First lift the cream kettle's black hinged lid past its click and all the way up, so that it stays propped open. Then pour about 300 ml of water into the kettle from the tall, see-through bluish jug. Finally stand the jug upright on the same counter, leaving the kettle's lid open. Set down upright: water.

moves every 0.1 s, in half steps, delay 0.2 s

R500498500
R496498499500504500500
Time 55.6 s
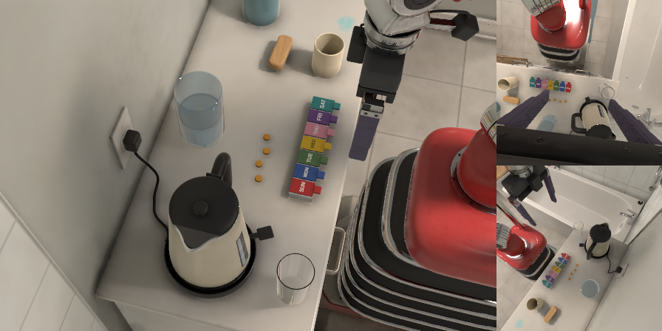C559 R539686381500600500476500403128

R491500498500510500460
R475504491500518500460
R457508483500528500460
R435514478500538500460
R418516474500546500460
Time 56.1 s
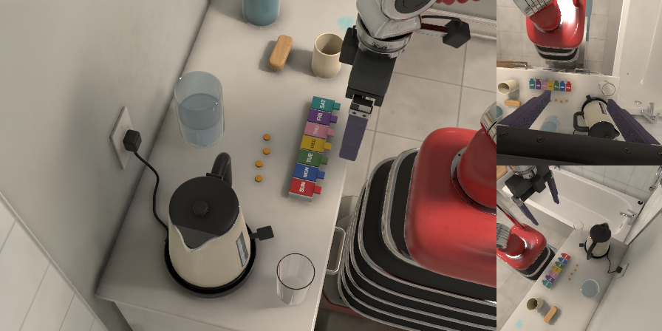C559 R534687379500600500464500407112

R405520471500550500460
R401522470500550500460
R400526468500550502465
R398528468499550502500
R400530468499548502500
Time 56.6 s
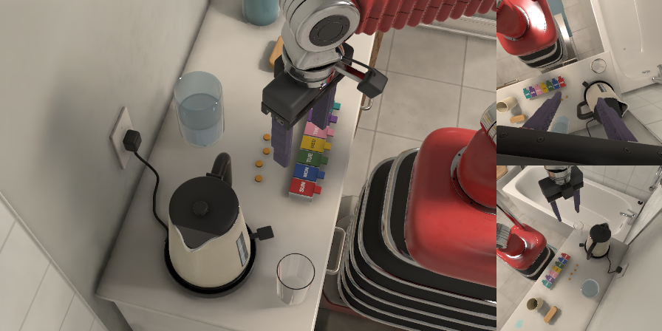C559 R507694371501600501424501435063

R402534469500548502500
R409536470500548502500
R415538471499546502500
R429536478499542502500
R447534484500534502500
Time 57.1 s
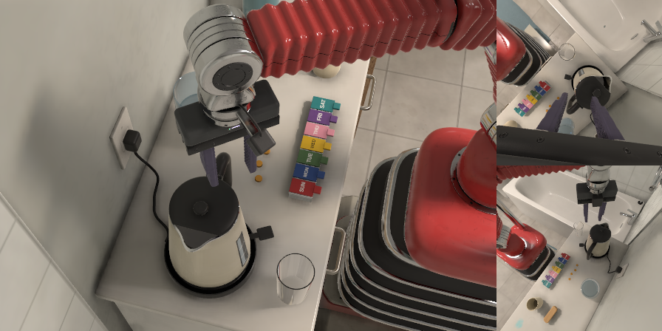C559 R483704363501600500404501473050

R465526492500526502500
R482516494499516502500
R493506497
R498500499500502500500
hold
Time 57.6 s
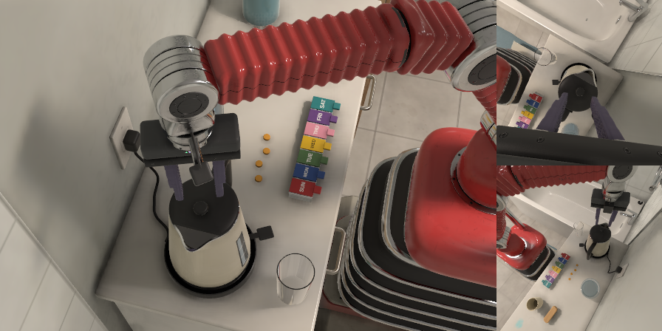C559 R477710361500600500401500489050

hold
hold
hold
R502494500
R502492501
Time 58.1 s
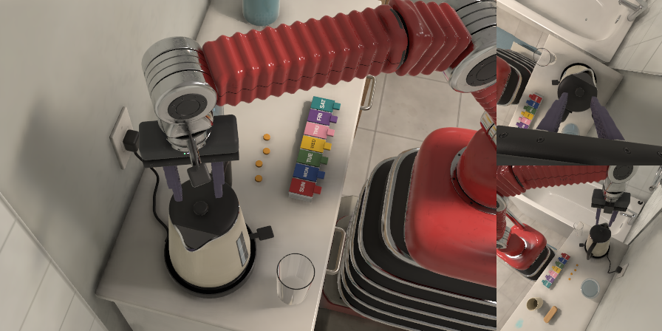C559 R476710361500600500401500489050

hold
hold
R500498500
R500508500
R500520500500500500491
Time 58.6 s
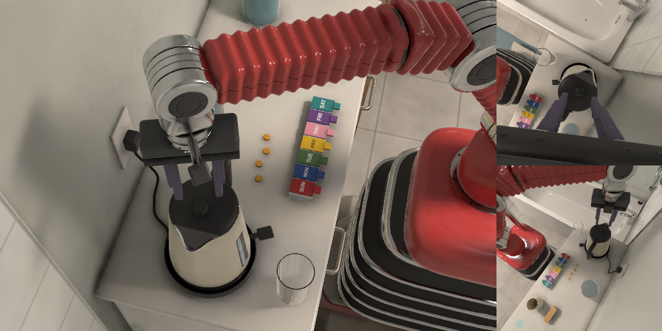C559 R477709361500600500401500489050

R502538500
R502550500
R502552501
R502544501
R502530501
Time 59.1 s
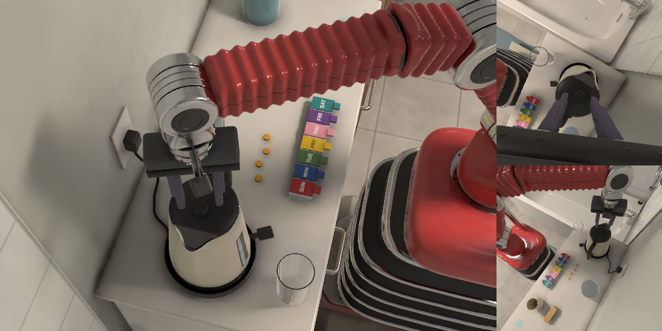C559 R477721361501600500401501489041

R502516500
R500506500
hold
hold
R502496500500500500460
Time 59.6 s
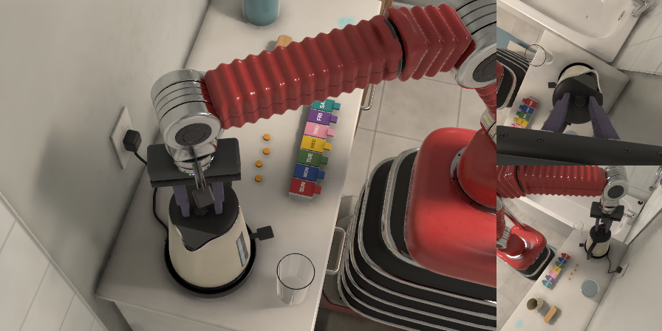C559 R477725361500600500401500489041

hold
hold
hold
hold
hold
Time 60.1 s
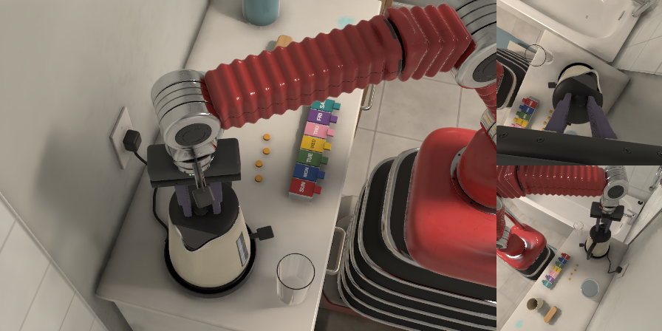C559 R477725361500600500401500489027

hold
hold
hold
hold
R502494500496500501500
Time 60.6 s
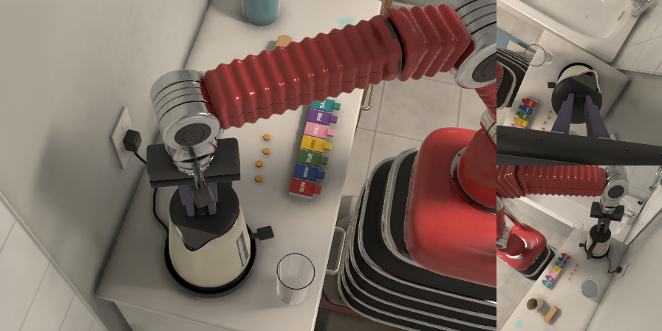C559 R477725361500600500401500489023

R502492500490500502500
R503486503481500506500
R503478505471500509500
R504472509461500509500
R505468511455500510500
